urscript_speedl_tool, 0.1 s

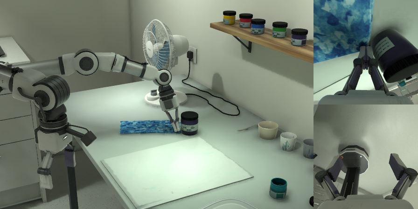R -247 569 953, 0 100 0, -33 0 -94, 96. L 70 784 1688, 27 93 -25, 96 -29 -5, 0. Camera 806, -1 37 93, 100 2 0

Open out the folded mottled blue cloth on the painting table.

speedl(in_tool([-0.009, 0.004, -0.005, 0.00, 0.00, 0.00]), a=5) # right
rq_move(0) # right
speedl(in_tool([-0.004, -0.047, -0.111, 0.11, -0.06, 0.56]), a=5) # left
rq_move(215) # left
